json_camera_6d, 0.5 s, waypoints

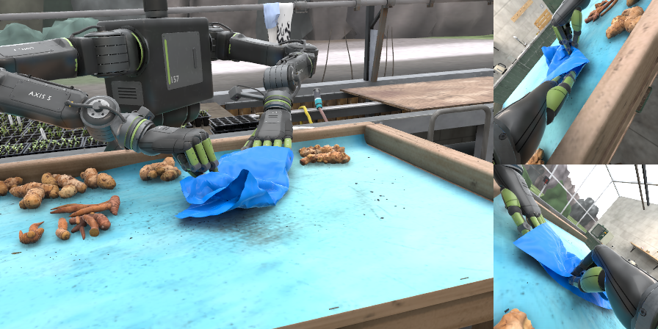R -60 31 761, 53 84 14, 82 -46 -35, 0, tips 14 40 125, 16 52 126, 6 45 63, -10 43 56, -22 41 51. L 43 21 919, 3 98 20, 23 -20 95, 30, tips 55 -104 74, 26 -142 99, 4 -155 101, -17 -143 99, -39 -123 85. Camera 1181, -5 -95 -31
{"right": {"position": [-0.060, 0.031, 0.761], "rotation": [0.232, -0.302, 0.924, 0.817, -0.455, -0.354], "gripper": 0.000, "thumb": [0.014, 0.040, 0.125], "index": [0.016, 0.052, 0.126], "middle": [0.006, 0.045, 0.063], "ring": [-0.010, 0.043, 0.056], "little": [-0.022, 0.041, 0.051]}, "left": {"position": [0.043, 0.021, 0.919], "rotation": [-0.973, -0.017, 0.229, 0.228, -0.201, 0.953], "gripper": 0.030, "thumb": [0.055, -0.104, 0.074], "index": [0.026, -0.142, 0.099], "middle": [0.004, -0.155, 0.101], "ring": [-0.017, -0.143, 0.099], "little": [-0.039, -0.123, 0.085]}}

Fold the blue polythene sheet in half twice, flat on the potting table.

{"right": {"position": [-0.060, 0.034, 0.762], "rotation": [0.233, -0.303, 0.924, 0.817, -0.454, -0.355], "gripper": 0.000, "thumb": [0.017, 0.061, 0.117], "index": [0.020, 0.033, 0.118], "middle": [0.006, 0.045, 0.062], "ring": [-0.011, 0.043, 0.056], "little": [-0.021, 0.041, 0.052]}, "left": {"position": [0.045, 0.017, 0.919], "rotation": [-0.974, -0.018, 0.228, 0.226, -0.207, 0.952], "gripper": 0.029, "thumb": [0.055, -0.103, 0.075], "index": [0.027, -0.141, 0.100], "middle": [0.004, -0.154, 0.102], "ring": [-0.018, -0.143, 0.099], "little": [-0.039, -0.122, 0.086]}}
